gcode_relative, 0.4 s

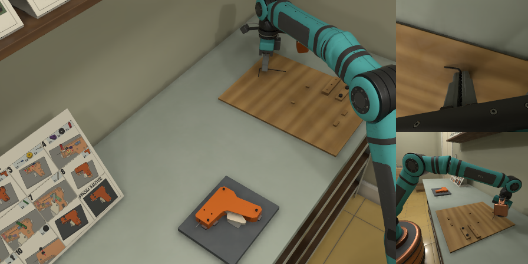R 924 -133 30, -11 10 -99, 73 -66 -15, 3. Camera -65 717 1060, 60 -34 -73, -53 -85 -4

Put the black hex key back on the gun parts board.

G91 G1 X1.9 Y-2.4 Z-6.0 A-3.5 B-4.1 C0.1 S18.2
